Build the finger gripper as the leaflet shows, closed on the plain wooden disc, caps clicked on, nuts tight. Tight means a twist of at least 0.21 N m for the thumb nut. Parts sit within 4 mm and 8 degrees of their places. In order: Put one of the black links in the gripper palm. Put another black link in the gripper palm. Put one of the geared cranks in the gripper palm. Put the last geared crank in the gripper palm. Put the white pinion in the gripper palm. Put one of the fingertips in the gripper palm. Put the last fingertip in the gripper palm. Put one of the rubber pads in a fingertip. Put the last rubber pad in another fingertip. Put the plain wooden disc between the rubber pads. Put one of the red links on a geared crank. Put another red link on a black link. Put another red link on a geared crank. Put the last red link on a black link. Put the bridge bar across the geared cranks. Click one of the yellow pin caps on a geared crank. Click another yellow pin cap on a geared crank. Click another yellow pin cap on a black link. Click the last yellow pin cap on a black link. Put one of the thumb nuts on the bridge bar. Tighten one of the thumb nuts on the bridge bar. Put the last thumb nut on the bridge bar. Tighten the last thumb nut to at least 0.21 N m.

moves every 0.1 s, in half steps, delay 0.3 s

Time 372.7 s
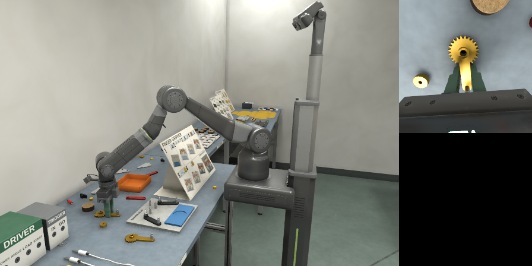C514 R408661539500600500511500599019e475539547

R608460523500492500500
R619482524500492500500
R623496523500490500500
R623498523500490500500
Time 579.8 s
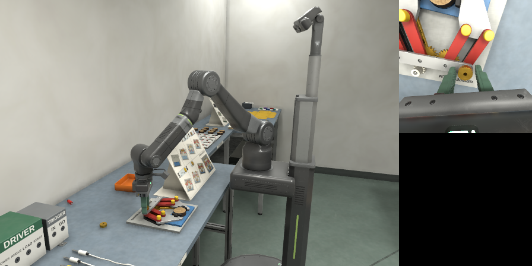C514 R448649528501600500498501400036e507524555

R500498500500546500500
R500498500500588500500
R502498500500608500500
R502498500500612500500
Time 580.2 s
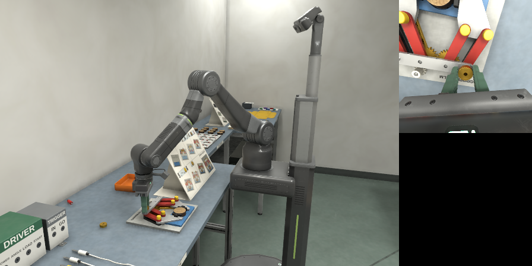C514 R448649528501600500491500400026e506524556

R502498500500612500500
R502498502502612500500
R502496502502610500500
R502496502502610500500
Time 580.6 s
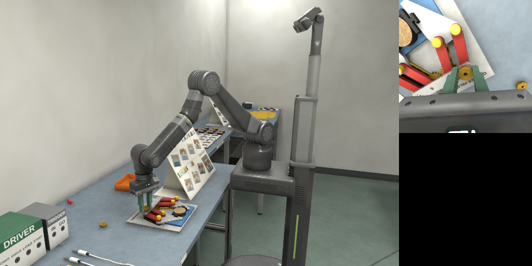C514 R448649528501600500422500438026e506524556

R502496502502612500500
R502496502502612500500
R502496502500610500500
R502496502500610500500
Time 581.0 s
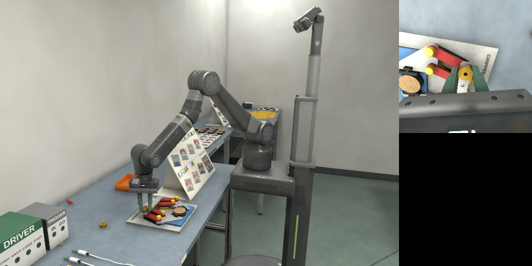C514 R448649528501600500401501517026e507524556

R504496502502612500500
R504496500502612500500
R504496500500612500500
R504496500500610500500
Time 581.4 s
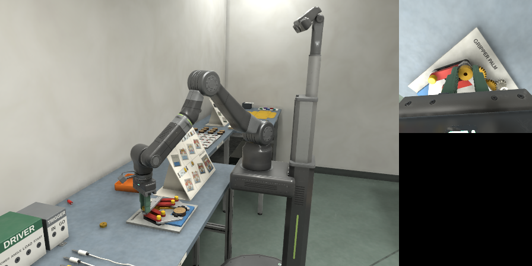C514 R448649528500600500448500585026e506524556

R504496500502610500500
R504496500502612500500
R504496500500612500500
R504496500500610500500
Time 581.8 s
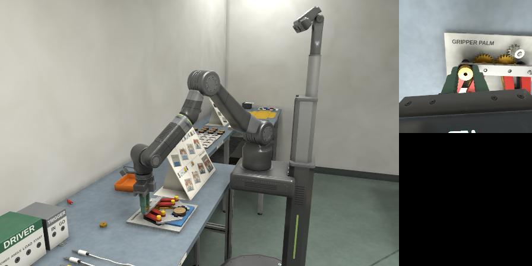C514 R448649528500600500529500596026e506524556

R504496500500610500500
R502496500500612500500
R502496500500612500500
R502496500500608500500
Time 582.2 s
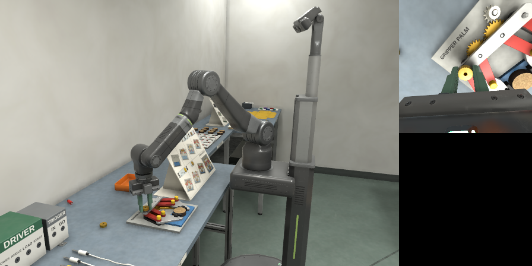C514 R448649528500600500591500542026e506524556

R502496498500592500500
R502496498500568500510
R502496498500538500500
hold
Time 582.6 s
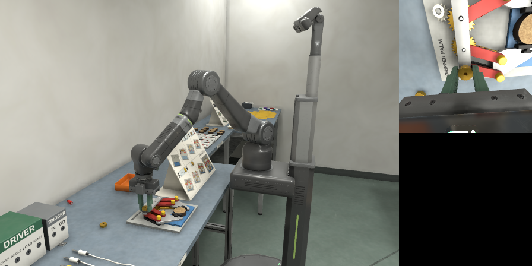C514 R448649528500600500592500462026e506524556

hold
R502498502
hold
hold
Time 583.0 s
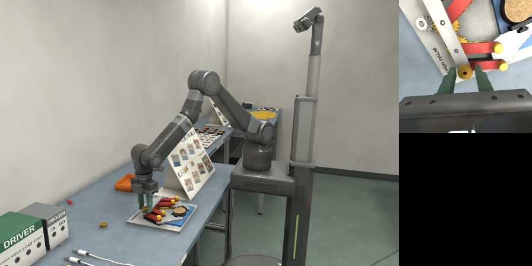C514 R448649528500600500580500440036e507524556

hold
R502498502500450500500
R502498502500400500500
R502498502500384500500
R502498502500384500500
R502498500498382500500
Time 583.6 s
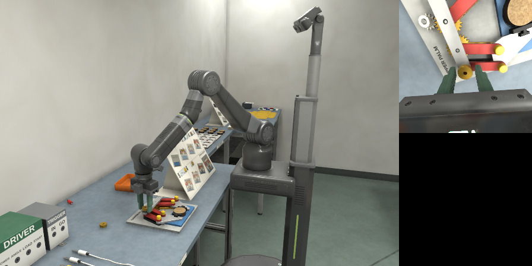C514 R448649528500600500589500454036e507524556

R502498500498382500500
R502498502500382500500
R502498502500382500500
R502498502500384500500
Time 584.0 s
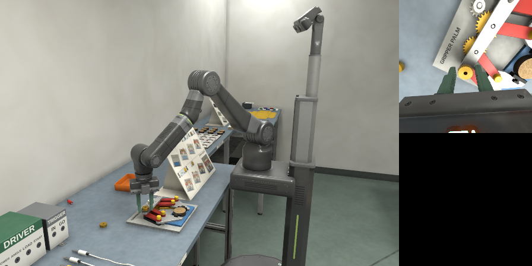C514 R448649528500600500592500540036e507524556

R502498502500384500500
R502498502500382500500
R502498500498382500500
R502498500498382500500
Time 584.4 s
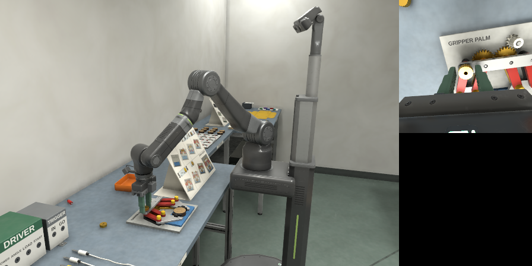C514 R448649528500600500537500593036e507524556

R502498502500382500500
R502498502500382500500
R502498502500382500500
R500498502500384500500
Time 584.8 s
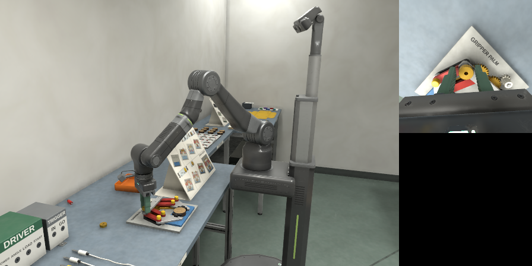C514 R448649528500600500451501587036e507524556

R502498502500384500500
R502498502498382500500
R502498500498382500500
R502498502500382500500
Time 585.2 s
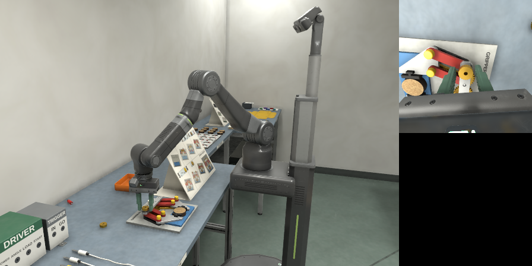C514 R448649528501600500400501504036e507524556

R502498502500382500500
R502498502498382500500
R502498500498386500500
R502498500498404500500
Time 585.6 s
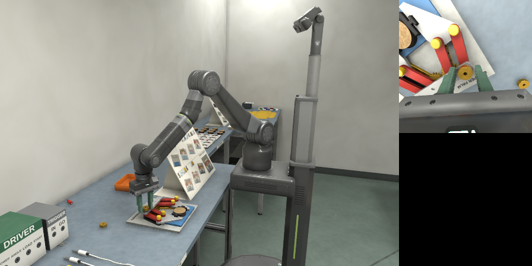C514 R448649528501600500434501425036e507524556

R502498502500426500464
R500498502500458500500
hold
hold
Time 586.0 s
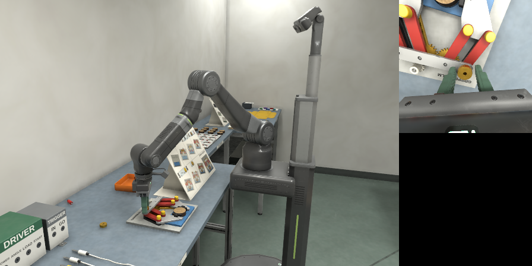C514 R448649528501600500511500401036e507524556

hold
hold
R502498500498508502500
R502498500500548502500
R502498500500594500500
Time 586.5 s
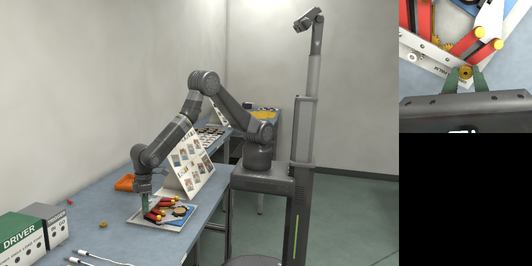C514 R448649528501600500530500404026e506524556

R502498500500614500500
R502498500500618500500
R502498500500620500500
R502498500502620500500
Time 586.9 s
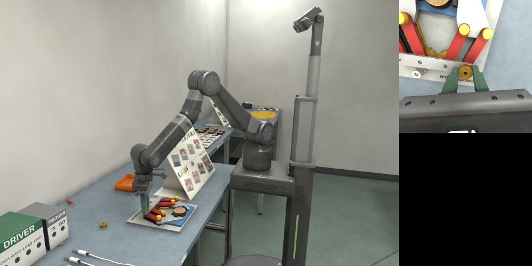C514 R448649528501600500483500401026e506524556

R502498500502618500500
R502498500502618500500
R502498500500618500500
R502498500500618500500
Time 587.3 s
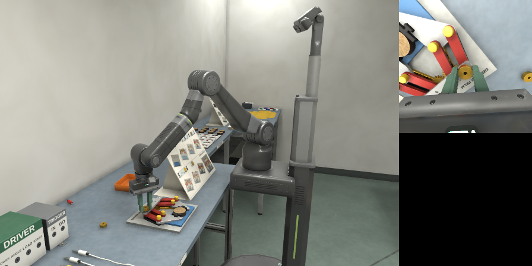C514 R448649528501600500418500443026e506524556

R502498500500618500500
R502498500500618500500
R502498500500620500500
R502498500502620500500
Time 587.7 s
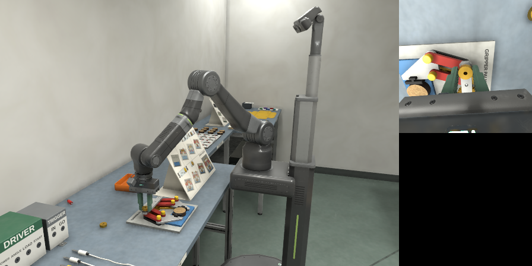C514 R448649528501600500408500538026e507524556

R502498500502618500500
R502498500500618500500
R502498500500618500500
R502498500500618500500
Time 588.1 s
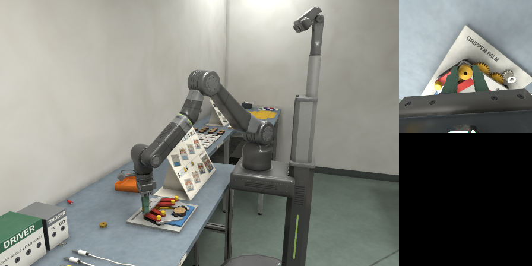C514 R448649528501600500473500596026e507524556

R502498500502618500500
R502498500502618500500
R502498500502618500500
R502498500500618500500
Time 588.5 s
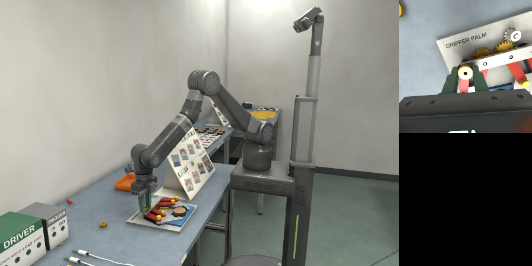C514 R448649528501600500559500581026e506524556

R502498500500616500500
R502498500500614500500
R502498500500598500500
R502498500500576500510
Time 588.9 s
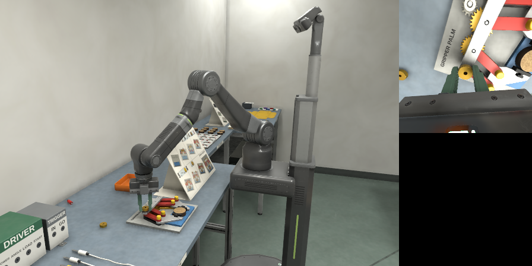C514 R448649528501600500600499505026e506524556

R502498500500542500500
hold
R502498500500502500500
hold
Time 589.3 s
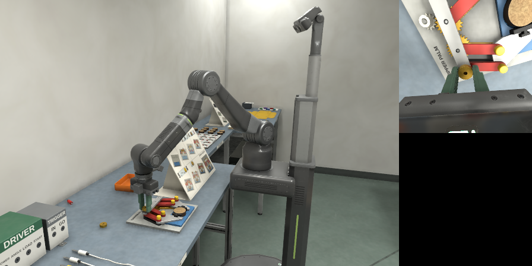C514 R448649528500600500582499442026e506524556

hold
hold
hold
R502498502500454500500
R502498502500406500500
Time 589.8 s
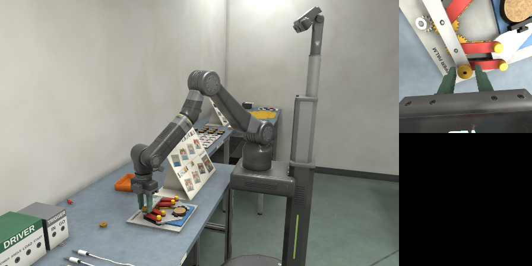C514 R448649528501600500580499440036e507524556

R502498502500392500500
R502498502500392500500
R502498502498390500500
R502498502498390500500
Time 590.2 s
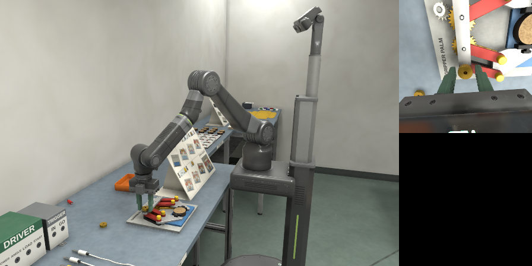C514 R448649528501600500596499471036e506524556

R502498502500390500500
R502498500500390500500
R502498500500392500500
R502498502498392500500
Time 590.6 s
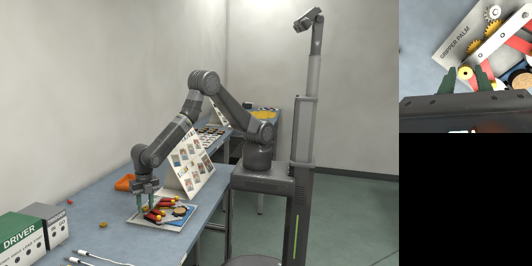C514 R448649528501600500586500552036e507524556

R502498502498390500500
R502498502500390500500
R502498502500392500500
R502498502500392500500
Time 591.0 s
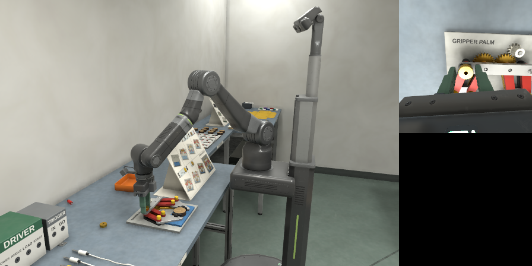C514 R448649528501600500509500600036e507524556

R500498502500390500500
R502498500500390500500
R502498500498392500500
R502498502498392500500
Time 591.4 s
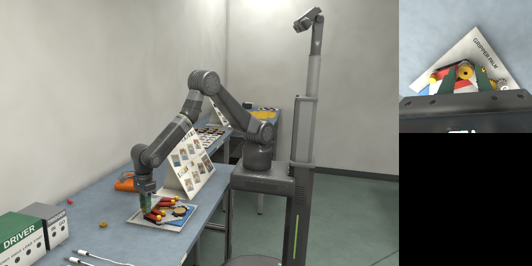C514 R448649528501600500440500580036e507524556

R502498502500390500500
R502498502500390500500
R502498502498390500500
R502498502498392500500
